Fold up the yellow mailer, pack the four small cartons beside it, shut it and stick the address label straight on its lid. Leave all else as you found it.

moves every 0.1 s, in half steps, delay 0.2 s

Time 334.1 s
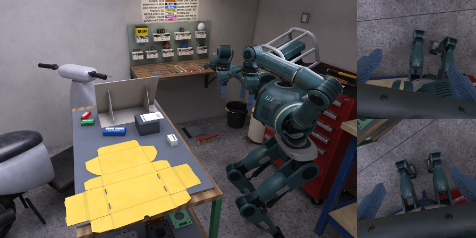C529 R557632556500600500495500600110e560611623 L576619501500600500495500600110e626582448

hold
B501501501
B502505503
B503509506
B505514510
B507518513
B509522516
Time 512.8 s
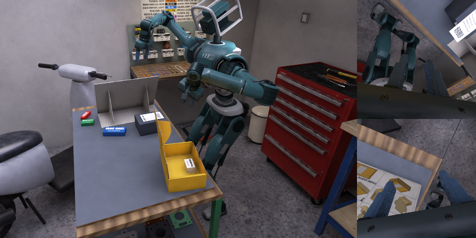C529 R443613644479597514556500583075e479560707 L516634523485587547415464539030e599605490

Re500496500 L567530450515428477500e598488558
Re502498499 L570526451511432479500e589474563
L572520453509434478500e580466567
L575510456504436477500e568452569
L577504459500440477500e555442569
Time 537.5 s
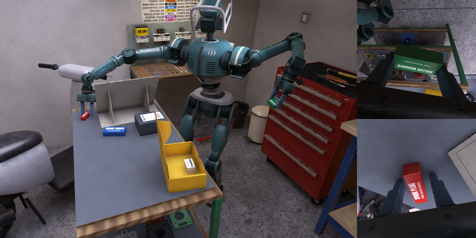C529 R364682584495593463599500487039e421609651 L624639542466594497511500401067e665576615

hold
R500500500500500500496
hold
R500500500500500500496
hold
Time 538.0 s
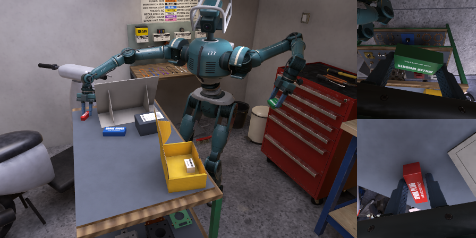C529 R364682584495593463599500487031e421609652 L624639542466594497511500401067e665576615

R500500500500500500496
hold
R500500500500500500496
hold
R500500500500500500496
hold
R500500500500500500505
hold
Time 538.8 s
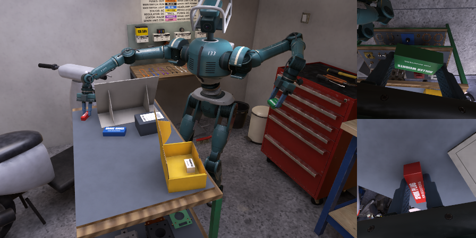C529 R364682584495593463599500487023e421609652 L624639542466594497511500401067e665576615

hold
R500482506
R500462513
R502442523e495460534 Le500498500
R504432528
R508428533
R509432537
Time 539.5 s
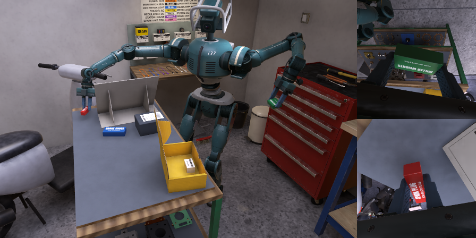C529 R364670589495593463599500487023e420601659 L624639542466594497511500401067e665576615

R511432541
R514434544501502497500
R518438544
R524438542
R528436537500500500500
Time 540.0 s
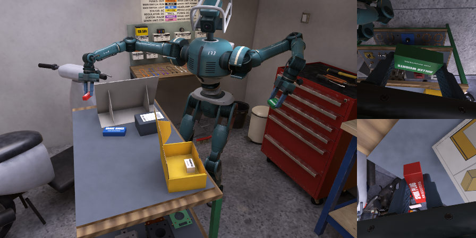C529 R368652600495593463599499486023e421594675 L624639542466594497511500401067e665576615

R531434531500502500500
R538434522500504500500
R546438515500506500500
R551442511500508500500
R557444511501508497500
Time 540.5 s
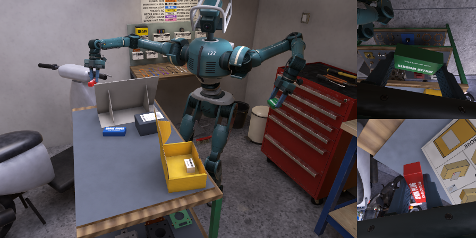C529 R378634608493593463599500483023e425594689 L624639542466594497511500401067e665576615

R561448510501508497500
R563452509500508500500
R565456508500506500500
R567458508499506498500
R570462506501506497500
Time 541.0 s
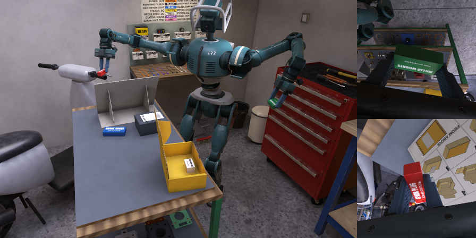C529 R394620611490593464597500475023e427596696 L624639542466594497511500401067e665576615

R568466505501506497500
R554474502500504500500
R536484500500502500500
R519492500
R506498500
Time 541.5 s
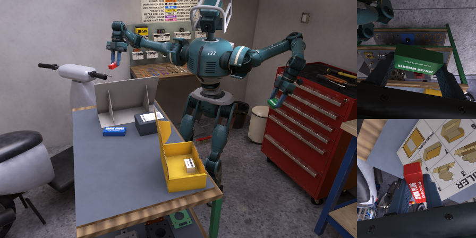C529 R410612612489593464596500470023e428596697 L624639542466594497511500401067e665576615

hold
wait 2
L495502498
L490508495500498500500e505510492
L482514492500496500500e510518486
L474518488500494500500e511522477
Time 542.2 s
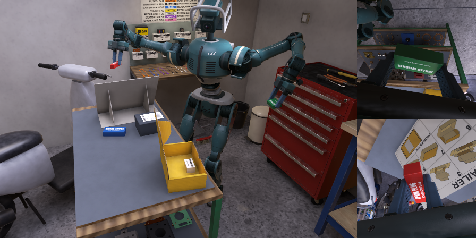C529 R411611612489593464596500471023e428595697 L623640542466594497512501401067e665577614

L467520484500494500500e513526470
L457522481500492500500e514532461
L448524480499492498500e514536450
L439526479499492498500e511542443
Re503496503 L433524480500492500500e508546433
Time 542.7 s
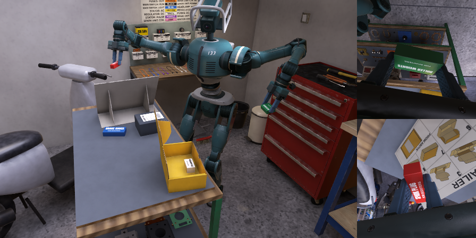C529 R411611612489593464596500471023e428595697 L612646537467594495518501402067e669585604

L427518482500494500500e502550425
L424514483500494500500e496546418
L421514486500494500500e488546413
L415508488500494500500e482544409
L412502492498494501500e470536405
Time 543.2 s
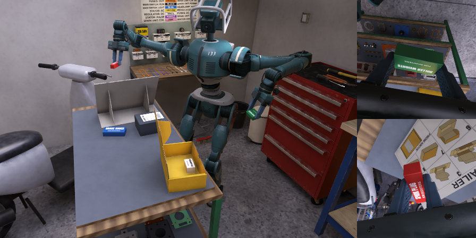C529 R411611612489593464596500471023e428595697 L592651532468594493524501403067e669598583

L411500496500496500500
L410496499500496500500
L409492501500494500500
Re502500499 L411490507500494500500e434496411
Re502500499 L415488512500494500500e431480421
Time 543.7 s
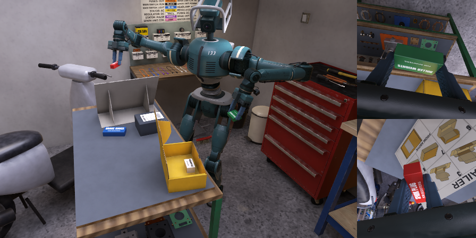C529 R411611612489593464596500471023e428594698 L567651531469595491529500404067e656604556

L417484513500492500500e426464431
L423484515500492500500e426456442
L428484518500492500500e427450452
L435484519500490500500e429448462
L441486519500490500500e432446471
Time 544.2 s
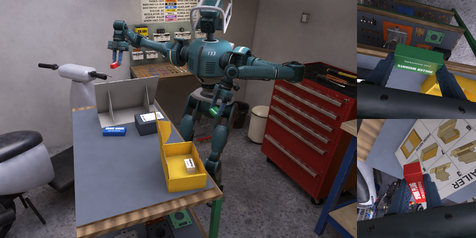C529 R411611612489593464596500471023e428595698 L545647535471595489536500407067e636594538

L449486517500490500500e438446482
L456486514500488500500e443448489
L462488514500488500500e449454495
L468492512500488500500e455458499
L473492508500490500500e463464503
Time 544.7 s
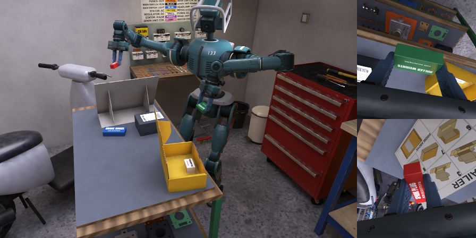C529 R411611612489593464596500471023e428594698 L531643539473595486546500411067e619579533

L481492505500492500500e472470504
L487494505501492502500
L491496503e486484503
L496498499500498500500
hold
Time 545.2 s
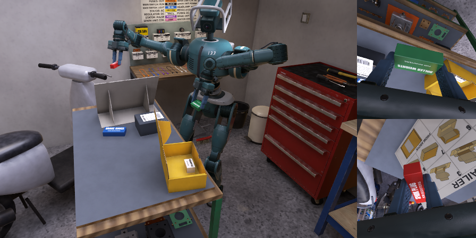C529 R411611612489593464596500471023e428594698 L526642541473595484553500415067e612572533

L500500500
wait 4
B500501499
B501503498
B502505497
B503508496
